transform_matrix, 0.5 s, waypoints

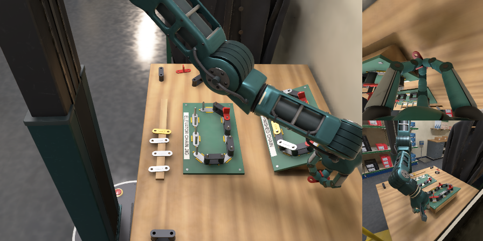R 568 -218 70, -1 12 -99, -82 -57 -6, 1, tips 0 -9 152, 7 4 152, -7 4 152. Base. Camera 177 -681 752, 4 71 -70, 100 -5 1
matrix: 0.570 -0.822 -0.008 0.568 -0.815 -0.566 0.122 -0.218 -0.104 -0.063 -0.993 0.070; gripper: 0.001; thumb: 0.000 -0.009 0.152; index: 0.007 0.004 0.152; middle: -0.007 0.004 0.152
base: 0.000 0.000 0.000

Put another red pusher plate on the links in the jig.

matrix: 0.570 -0.822 -0.008 0.568 -0.815 -0.566 0.122 -0.218 -0.105 -0.063 -0.992 0.074; gripper: 0.000; thumb: 0.000 0.000 0.147; index: -0.005 -0.003 0.145; middle: 0.005 -0.005 0.144
